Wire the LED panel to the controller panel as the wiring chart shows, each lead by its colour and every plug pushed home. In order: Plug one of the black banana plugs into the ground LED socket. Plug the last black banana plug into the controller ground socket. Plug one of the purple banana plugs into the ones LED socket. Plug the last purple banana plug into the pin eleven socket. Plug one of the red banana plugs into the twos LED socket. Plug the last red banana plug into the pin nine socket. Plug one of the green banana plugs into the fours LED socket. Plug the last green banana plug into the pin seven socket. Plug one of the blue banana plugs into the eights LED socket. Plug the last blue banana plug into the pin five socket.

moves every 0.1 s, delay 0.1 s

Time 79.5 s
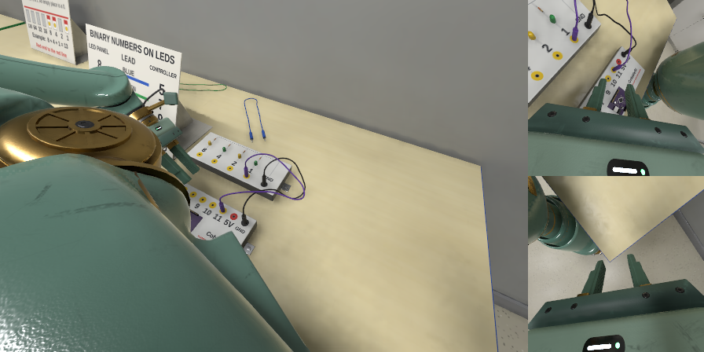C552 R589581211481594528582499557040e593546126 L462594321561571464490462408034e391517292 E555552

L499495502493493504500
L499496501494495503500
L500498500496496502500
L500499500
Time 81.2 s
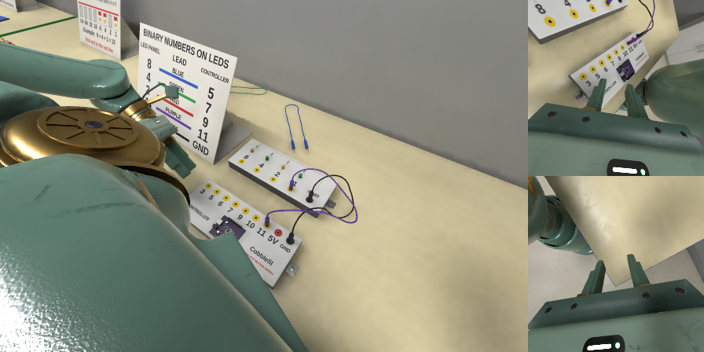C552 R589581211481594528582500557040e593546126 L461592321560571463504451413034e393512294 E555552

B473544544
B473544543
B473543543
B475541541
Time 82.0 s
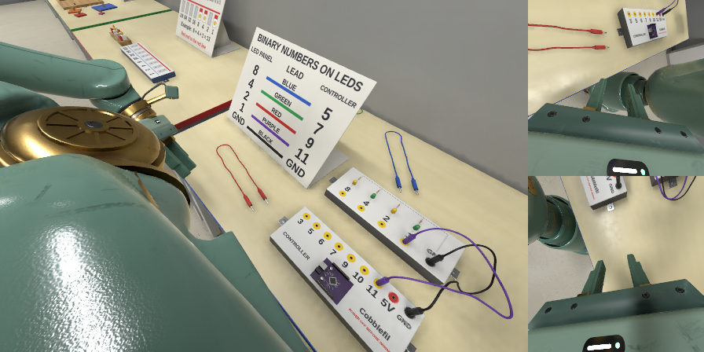C552 R589581211481594528582500557040e593546126 L461592321560571463504451413034e393512293 E555552

B488520520
B492514514
B496507507
hold
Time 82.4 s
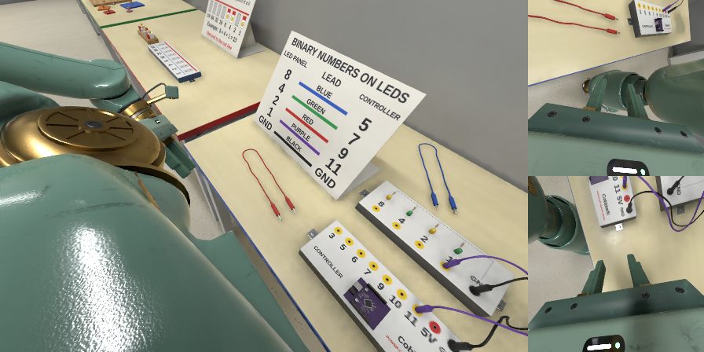C552 R589581211481594528582499557040e594546126 L462592321560571463504451413034e393512293 E555552

hold
hold
hold
E498500
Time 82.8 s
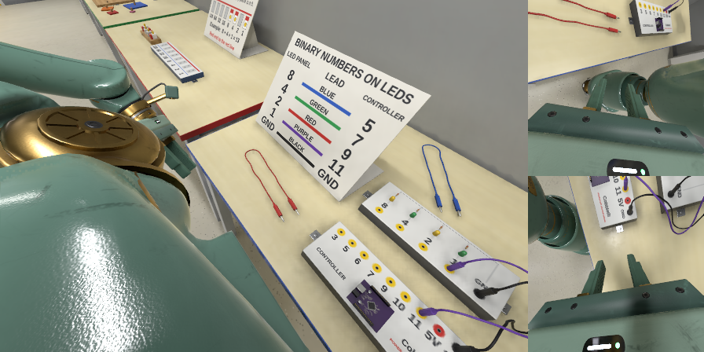C552 R589581211481594528582499557040e593546126 L461592321560571463504451413034e393512294 E555552

E482501
E454504
E419506
E388509
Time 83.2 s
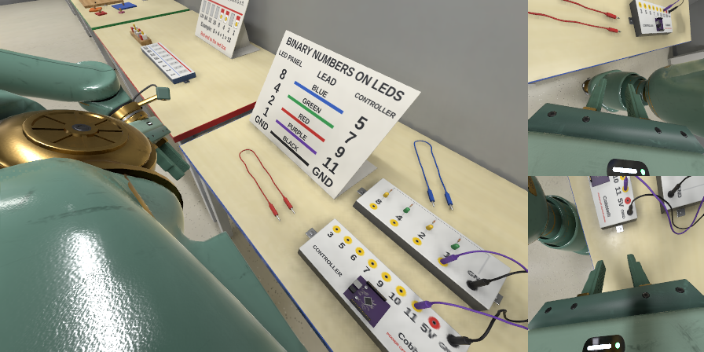C552 R590581216479594527578499562040e600545132 L456592319562571467510451414034e389512287 E551552

E370510
E367511
E381510
E411507
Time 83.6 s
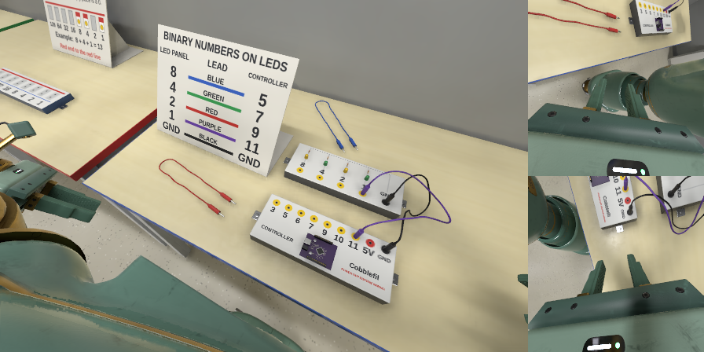C555 R586580260469594514539499592040e634545190 L419591286571571500550451429034e376511226 E523555

E447504
hold
hold
hold
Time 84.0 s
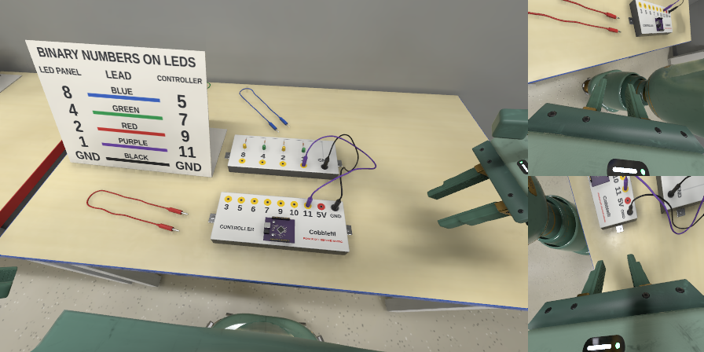C556 R573580284466594504510499600040e640544232 L406591258567571522569451447034e383511188 E506556

hold
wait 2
L502500502498498500500
L504500506496497500500
L507500510493495499500
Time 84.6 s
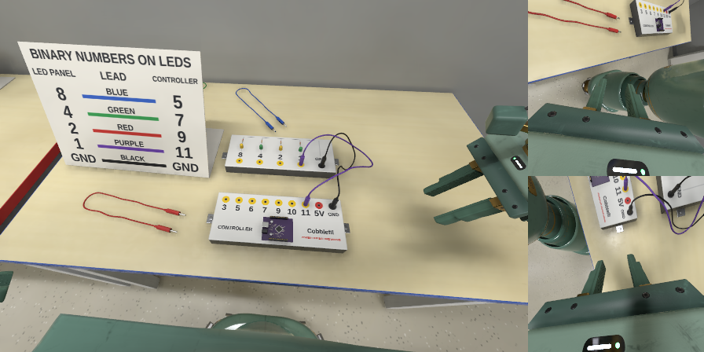C556 R572580284466594503509499600040e640544234 L406591258567571522570450449034e383511188 E505556

L509501513490493499500e491499514
L512501515488491499500e490502515
L514501517487490499500e489504516
L514500517486489499500e488504519
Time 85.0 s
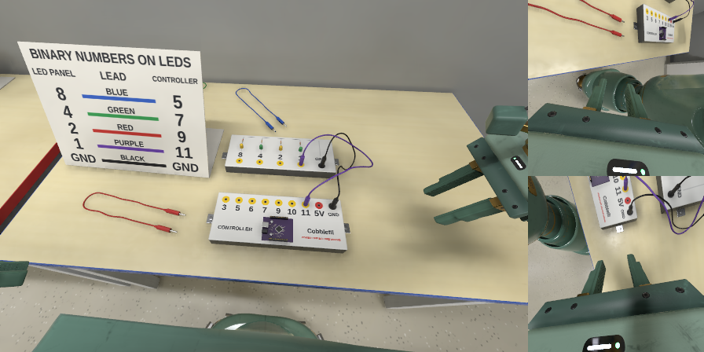C556 R572580284466594503509499600040e640544233 L410591263566573519573443463034e380510193 E505556

L513500517486489498500
L513500516486489498500
L514501517486489499500
L515501516486489499500
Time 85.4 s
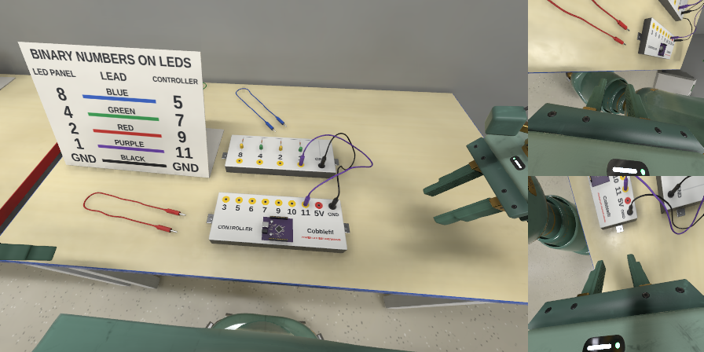C556 R572580284466594504509499600040e640544234 L416591270565575513576436487034e375510203 E505556

L514501515486489498500
L513500514486489498500
L513500515486490499500
L513501515486490499500
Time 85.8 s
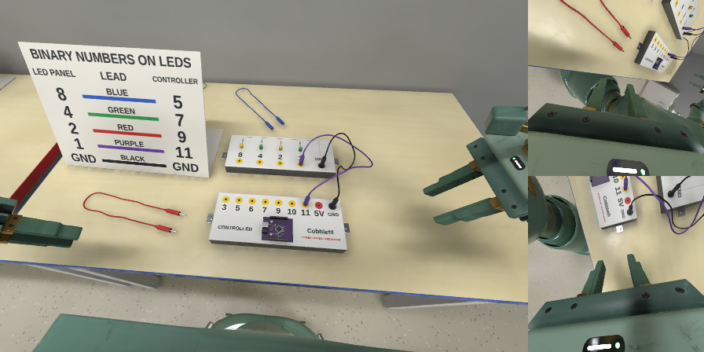C556 R572580284466594503509499600040e640544234 L422592277565576508575435513034e371510215 E505556

L513502515486489499500
L513502514487489498500
L513502514487489498500
L513502513486489499500
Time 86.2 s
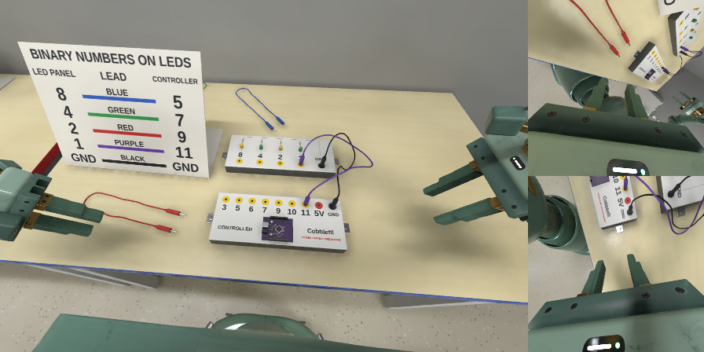C556 R572580284466594503509499600040e640544233 L427593283565576502570439537034e368512226 E505556

L513501513486489499500
L513501512486489498500
L512502512486489498500
L512503512486490499500
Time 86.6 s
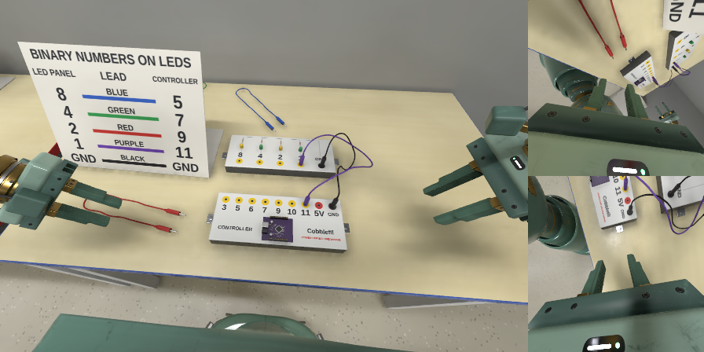C556 R572580284466594504509499600040e640544234 L433593288567574497561448560034e367518234 E505556

L512505512486489500500
L512507511486489501500
L512509511486490502500
L512513511486490502500
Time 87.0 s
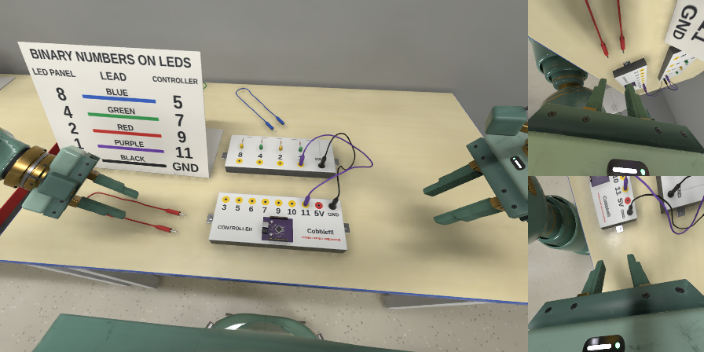C556 R572580284466594503509499600040e640544233 L438595293568573492550462578034e365528241 E505556

L512515511485489502500
L511517510485489503500
L511518509486490503500
L510517507488491502500
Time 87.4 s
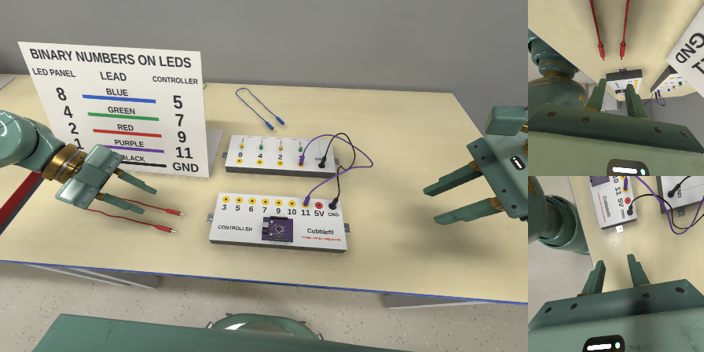C556 R572580284466594503509499600040e640544233 L443601298568572486538482591034e366547247 E505556

L509515506489492502500
L507511505491494502500
L505507504494496501500
hold
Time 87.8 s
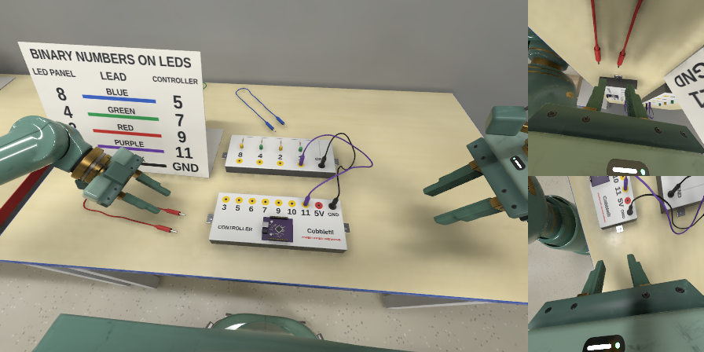C556 R572580284466594503509499600040e640544233 L447608301567572482528499596034e370558251 E505556

hold
L500500499
hold
hold
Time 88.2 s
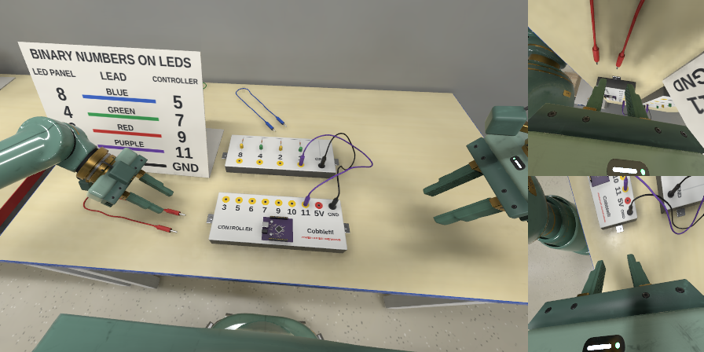C556 R572580284466594503509499600040e640544233 L447609301568571481526501596034e370560252 E505556

L499502499
L499505499500499500500
L499509499
L499512499
L498515499
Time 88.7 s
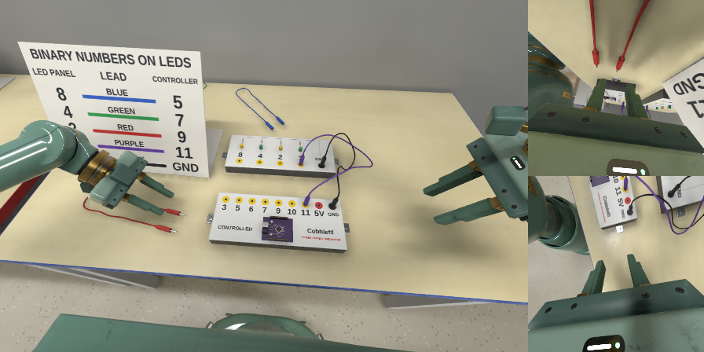C556 R572580284466594503509499600040e640544233 L447611301568571482525501597034e370560252 E505556

L499516499
L500515499
L500513499
L500510499
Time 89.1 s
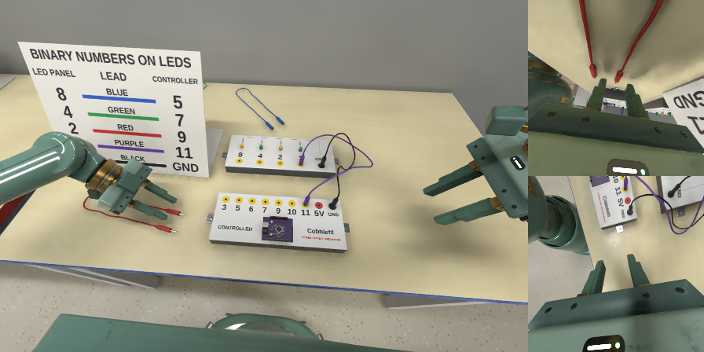C556 R572580284466594503509499600040e640544233 L447617301568571482525501597034e371563251 E505556

L500507500
hold
hold
L500500500500500500466
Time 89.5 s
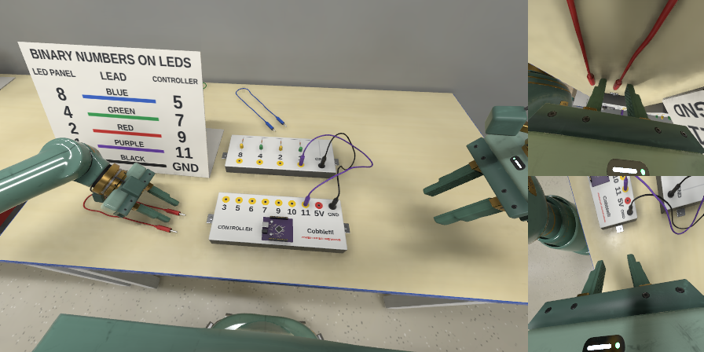C556 R572580284466594503509499600040e640544234 L447621301568571482525501597034e372565251 E505556

hold
hold
hold
hold
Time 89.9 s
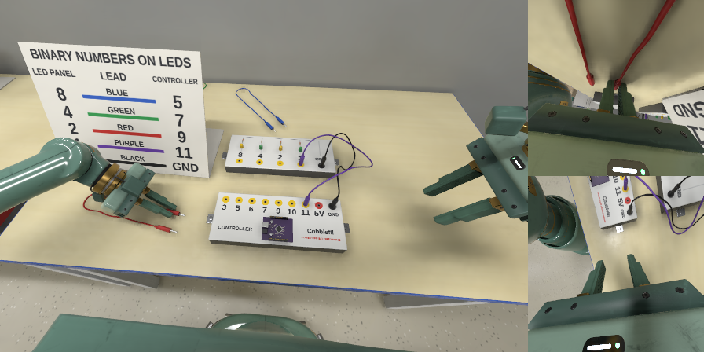C556 R572580284466594503509500600040e640544233 L447621301568571482525501597009e372565251 E505556

hold
L500494499501501500500
L500488499503502500500
L500481500505503499500
L500477500507505498500
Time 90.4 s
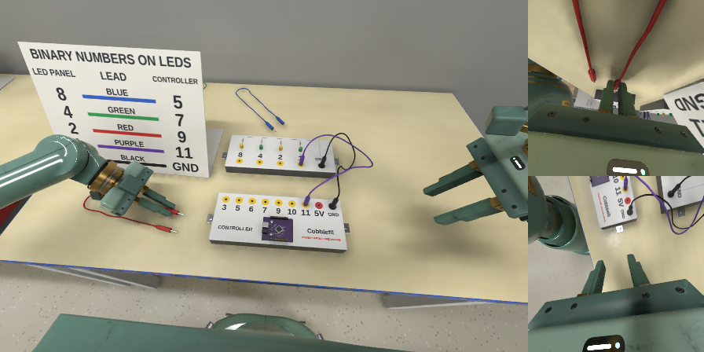C556 R572580284466594503509500600040e640544233 L447617301568572482527498596009e371563251 E505556

L501478501510507498500
L502481502512509499500
L504484502513510499500
L506485502514511499500
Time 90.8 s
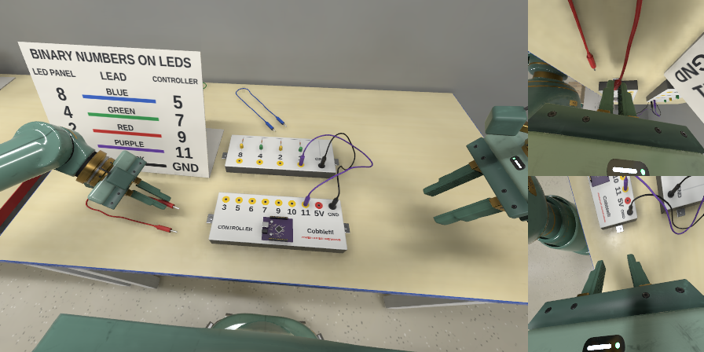C556 R572580284466594503509499600040e640544234 L447609302567573486537483591009e370559250 E505556

L509486503514511498500
L511487503514511498500
L513488504514510499500
L515488505514510499500e505512505
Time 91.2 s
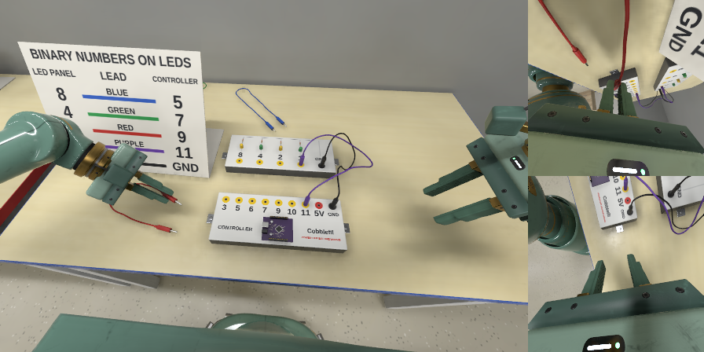C556 R572580284466594503509500600040e640544233 L451604303567574490551465579009e370559251 E505556

L516489505514511499500
L516490506514511499500
L518491506514510499500
L518493506514510498500
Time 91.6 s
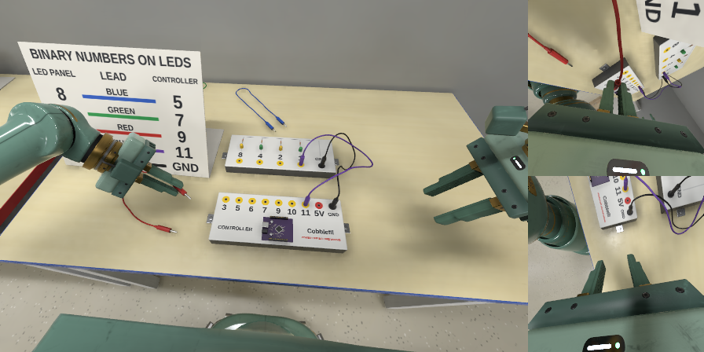C556 R572580284466594503509499600040e640544233 L457599305566575495561450561009e372564254 E505556

L518494506514511498500
L518495507514511499500
L517496506515510499500
L516497506514510499500
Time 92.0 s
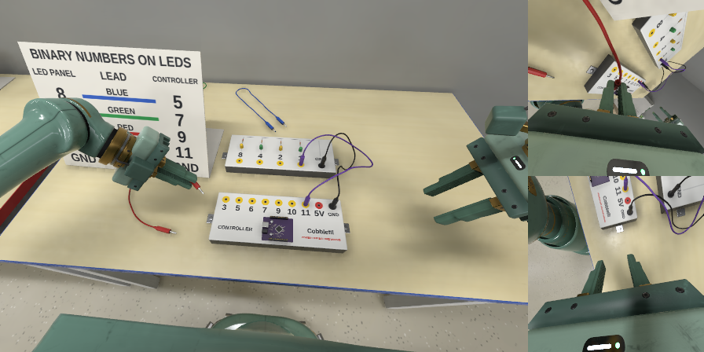C556 R572580284466594503509499600040e640544233 L465597308567574500568438539009e377570259 E505556

L516497506514510500500
L517498506514511501500
L517499506514511502500
L518499507514510503500
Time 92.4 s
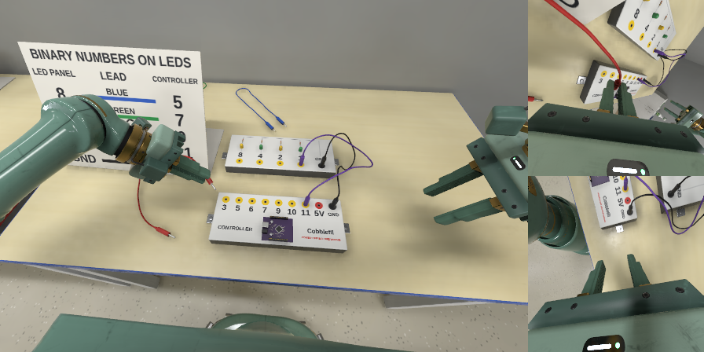C556 R572580284466594503509499600040e640544233 L472597311567574504573433515009e381575263 E505556

L519499509514510503500e519514515
L520499509514511502500
L519499509514511502500
L519499510514510502500
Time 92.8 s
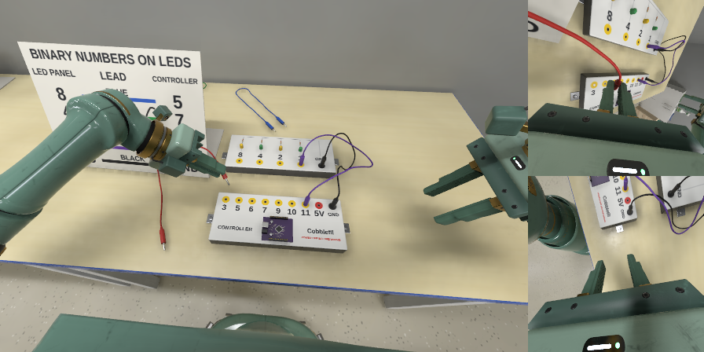C556 R572580284466594503509500600040e640544233 L480597315566575509575435489009e389580269 E505556

L519499510514510502500
L520499511514510502500
L520500510514511503500
L520500511514511503500
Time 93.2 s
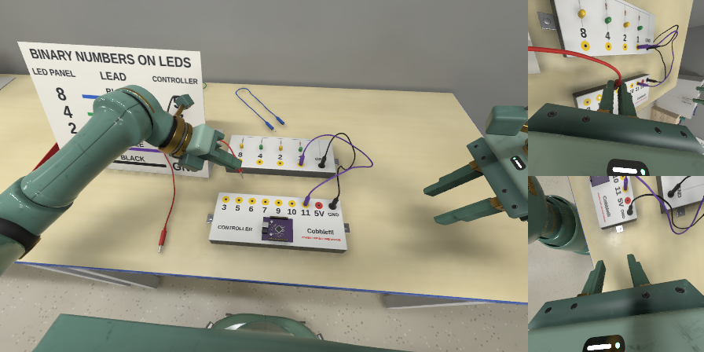C556 R572580284466594503509499600040e640544233 L488597320565575514574442465009e397584274 E505556

L520499511514510502500
L520498510514510502500e522509509
L520500510514511502500
L519500510514511502500
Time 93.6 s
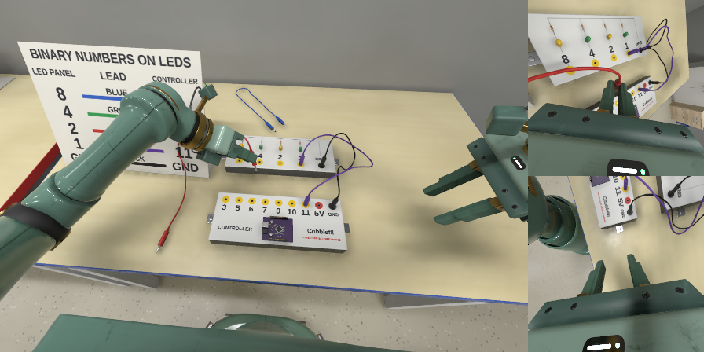C556 R572580284466594503509500600040e640544233 L497596324565574519569454443009e406587279 E505556

L518500510514510502500
L517499510514510502500
L516499510514510503500
L515501509514511503500
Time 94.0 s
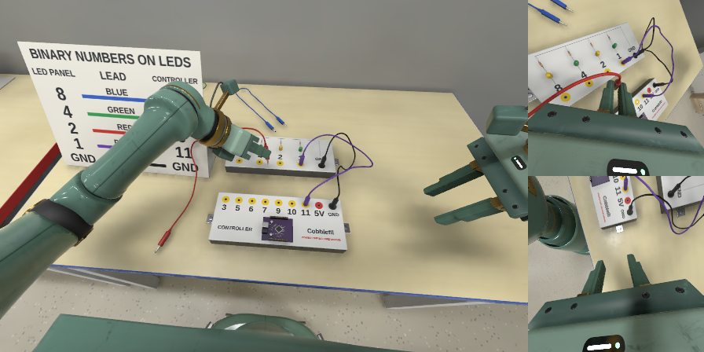C556 R572580284466594503509499600040e640544233 L504596329566572523560470426009e413589282 E505556

L513507508514510504500
L513512507513510504500
L511515507512509504500
L510516506511508504500
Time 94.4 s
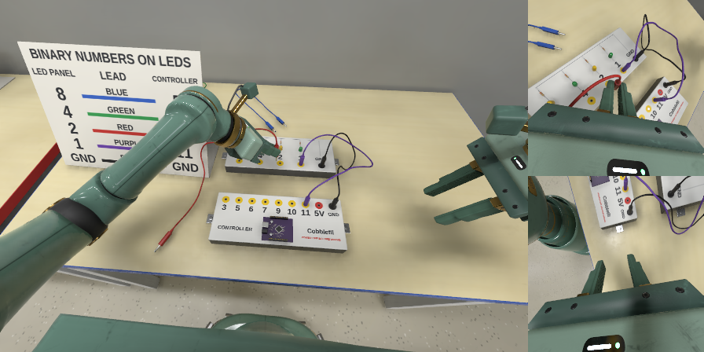C556 R572580284466594503509499600040e640544233 L510600333565571527548489413009e419591283 E505556

L507512505508506502500
L504507504506504502500
L502503501
hold
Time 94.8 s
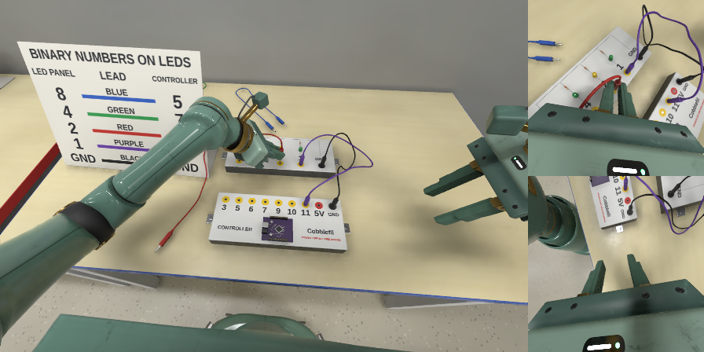C556 R572580284466594503509499600040e640544233 L513605335565570530541500409009e422593282 E505556

hold
hold
hold
hold
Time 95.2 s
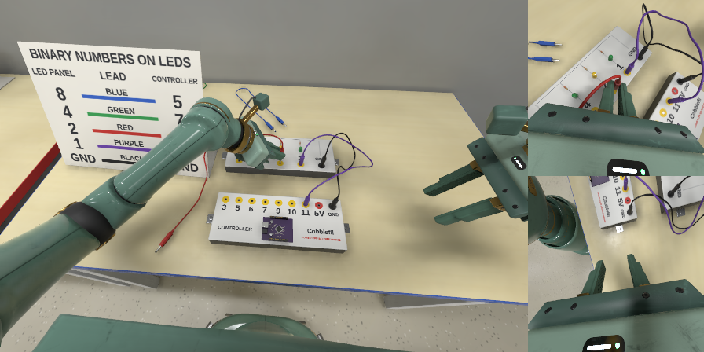C556 R572580284466594503509499600040e640544233 L513605335565570530541500409009e422593282 E505556

L499499500
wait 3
L499500499
L499501500
L499502500e502504496
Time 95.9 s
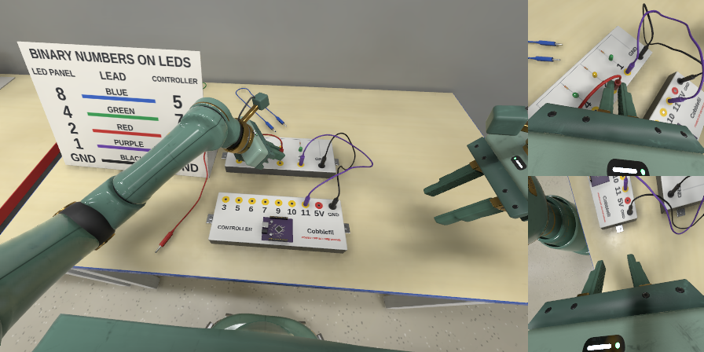C556 R572580284466594503509500600040e640544233 L512605335565570530541500409009e422593282 E505556

L500503500
L500503500
L500502500
L500502500
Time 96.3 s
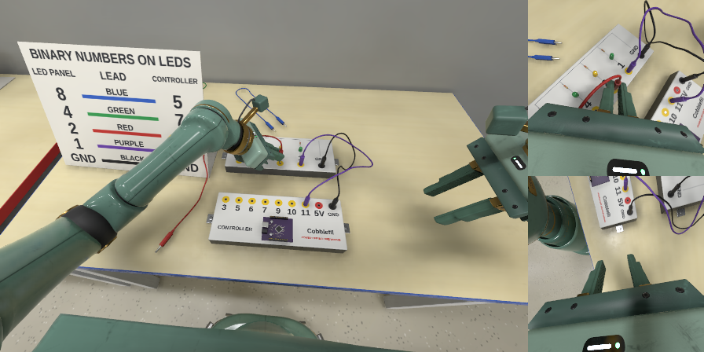C556 R572580284466594503509499600040e640544233 L512606335565570530541500409009e422594281 E505556

L500502499
hold
hold
L499500500
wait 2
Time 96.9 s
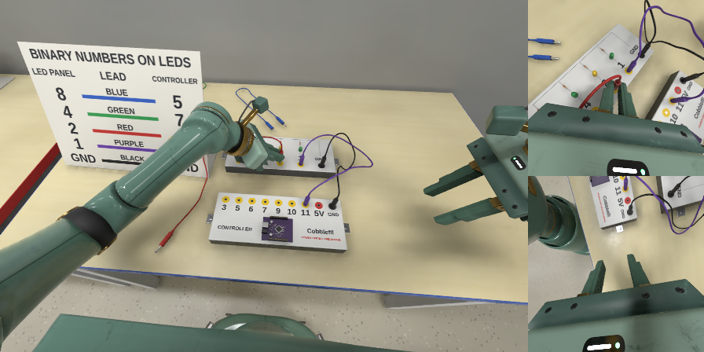C556 R572580284466594503509500600040e640544233 L513607335565570530541500409009e422595280 E505556

L499501500
L499502500
L499503500
L499505500
L499506500
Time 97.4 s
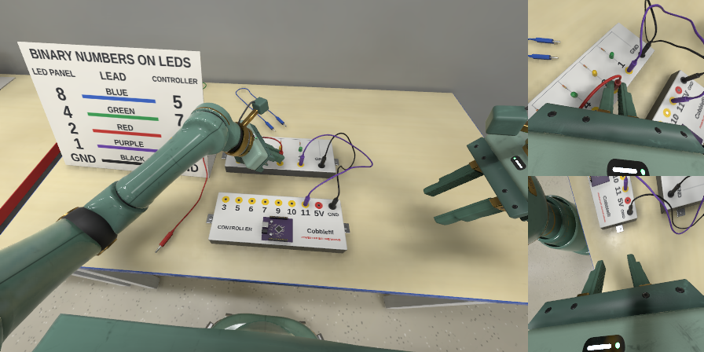C556 R572580284466594503509499600040e640544234 L513608335565570529541500409009e422595280 E505556

L499507499
L499506499
L499506499
L499506499
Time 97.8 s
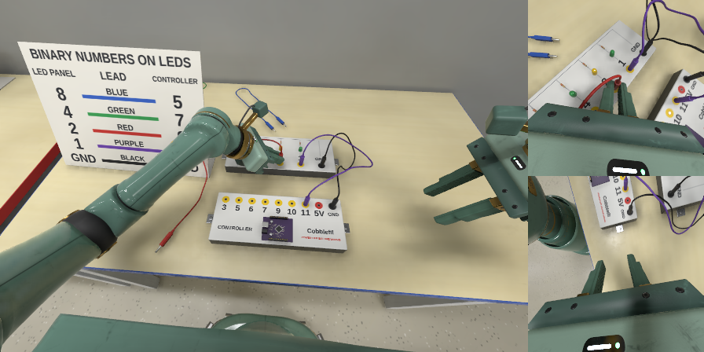C556 R572580284466594504509499600040e640544234 L513609335565569530541500409009e422596279 E505556

L499507500
hold
L499505500
hold
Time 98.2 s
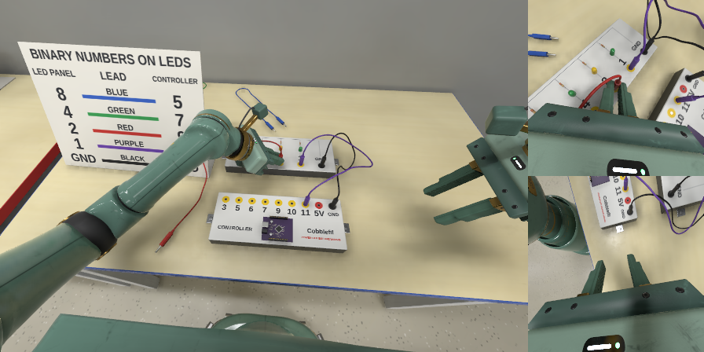C556 R572580284466594503509499600040e640544234 L513611335565569530541500409009e422596279 E505556

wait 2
L499503500
L499502500
L499501500
L499499500
L499498500
hold
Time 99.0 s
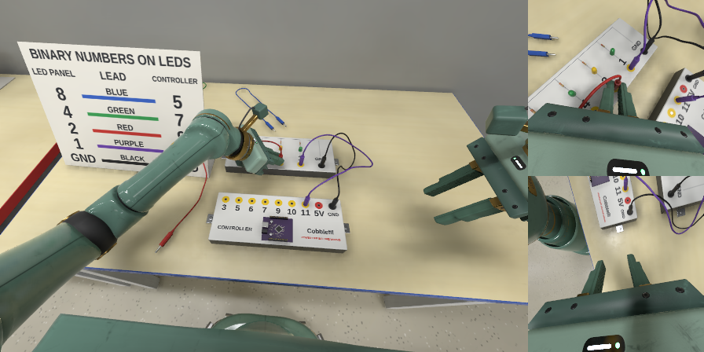C556 R572580284466594503509500600040e640544233 L513611335565570530541500409009e422596279 E505556

hold
L499498499501500500519
hold
L496495498500500500500
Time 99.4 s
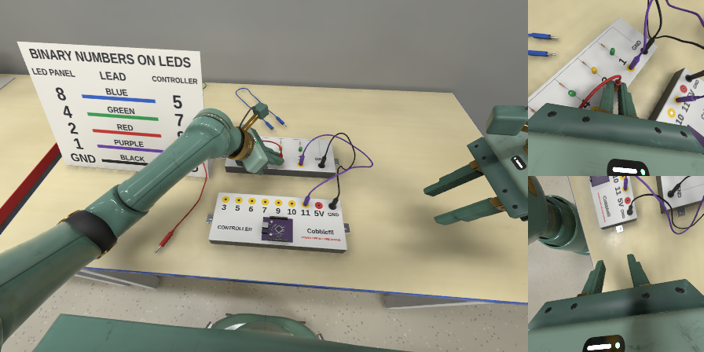C556 R572580284466594503509499600040e640544233 L513610335565570530541500409016e422596279 E505556

L493491496
L487487494
L483485492
L481484489496499503500
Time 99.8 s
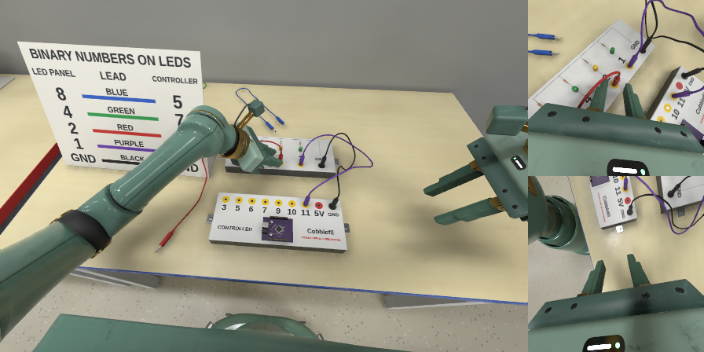C556 R572580284466594503509500600040e640544233 L509607334565570530541500409028e419595279 E505556

L482484487492499505506
L483485485489498507500
L483486484487498508500
L483487483486497509500
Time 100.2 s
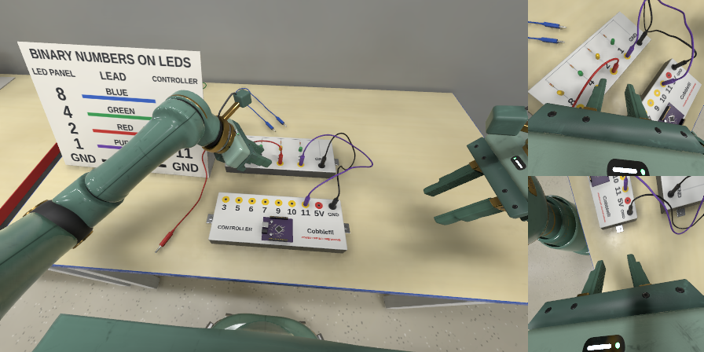C556 R572580284466594503509500600040e640544233 L502601329560576524543495410034e412588282 E505556

L483488483486497509500
L484489484486498509500
L484491483486498509500
L483494482487497509500
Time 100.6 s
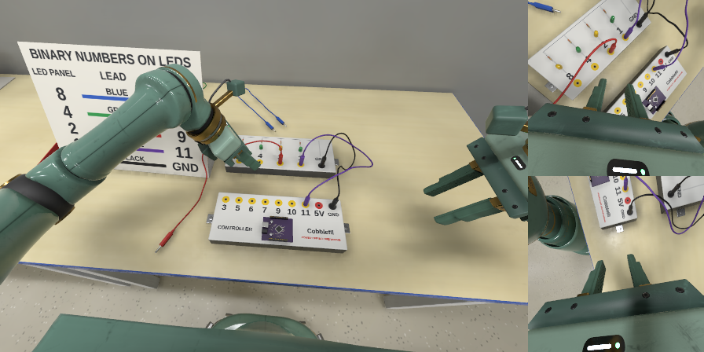C556 R572580284466594503509500600040e640544233 L495596322549586511548483414034e408578289 E505556

L481497482487497509500
L480500482488497510500
L479502483489497512500e494483505
L478502483489496512500
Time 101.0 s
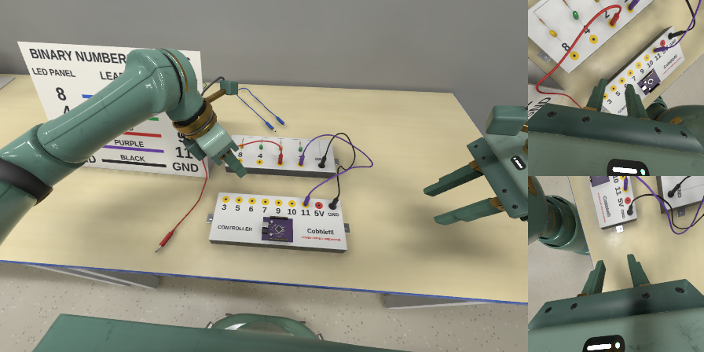C556 R572580284466594503509499600040e640544233 L487594315538593497555475420034e404569292 E505556

L477501483489496512500
L477501483490496512500
L477502482490496513500
L477502482489496513500
